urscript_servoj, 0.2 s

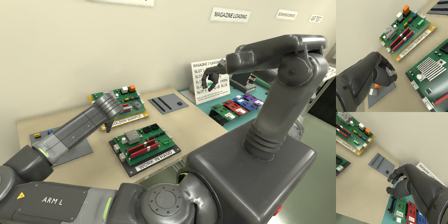R joints 123 78 -92 122 84 -83 44, 412 -329 251, 0 0 -100, 100 0 0, 15, tips 15 32 125, 24 61 126, 6 62 125, -10 41 66, -22 39 59. L joints 79 49 -72 120 51 -80 60, 487 155 114, 5 -1 -100, -99 16 -5, 2, tips 15 -34 124, 16 -57 125, 6 -45 63, -10 -42 56, -22 -42 51. Torso joints 271. Camera -52 347 638, 58 -56 -59, -59 -79 16
servoj([2.1387, 1.3658, -1.6005, 2.1361, 1.4610, -1.4523, 0.7731]) # right
rq_move(216) # right
set_thumb([0.015, 0.032, 0.125]) # right
set_index([0.024, 0.061, 0.126]) # right
set_middle([0.006, 0.062, 0.125]) # right
set_ring([-0.010, 0.041, 0.066]) # right
set_little([-0.022, 0.039, 0.059]) # right
servoj([1.3819, 0.8600, -1.2600, 2.0929, 0.8905, -1.3899, 1.0415]) # left
rq_move(249) # left
set_thumb([0.015, -0.034, 0.124]) # left
set_index([0.016, -0.057, 0.125]) # left
set_middle([0.006, -0.045, 0.063]) # left
set_ring([-0.010, -0.042, 0.056]) # left
set_little([-0.022, -0.042, 0.051]) # left
set_torso([0.271])

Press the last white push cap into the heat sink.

servoj([2.1395, 1.3660, -1.5999, 2.1359, 1.4620, -1.4524, 0.7729]) # right
set_thumb([0.015, 0.031, 0.125]) # right
set_ring([-0.010, 0.041, 0.065]) # right
set_little([-0.021, 0.039, 0.059]) # right
servoj([1.4132, 0.6607, -1.3127, 2.1182, 0.8064, -1.5880, 1.2908]) # left
rq_move(255) # left
set_thumb([0.017, -0.044, 0.121]) # left
set_index([0.017, -0.048, 0.122]) # left
set_ring([-0.011, -0.042, 0.057]) # left
